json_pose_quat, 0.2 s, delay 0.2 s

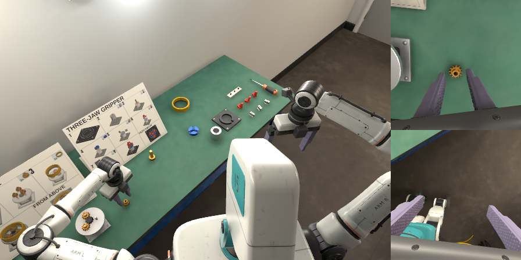R 364 -248 357, 0 0 -100, 0 -100 0, 128. L 417 364 51, -1 0 -100, 76 -65 -1, 41. Base. Camera -96 140 1103, 62 -10 -78, -16 -99 0
{"right": {"position": [0.364, -0.248, 0.357], "rotation": [0.000, -1.000, 0.001, -0.001], "gripper": 0.128}, "left": {"position": [0.417, 0.364, 0.051], "rotation": [0.002, -0.908, -0.419, 0.002], "gripper": 0.041}, "base": [0.000, 0.000, 0.000]}

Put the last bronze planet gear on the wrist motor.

{"right": {"position": [0.364, -0.248, 0.356]}, "left": {"position": [0.417, 0.364, 0.040], "rotation": [0.001, -0.908, -0.419, 0.001]}}
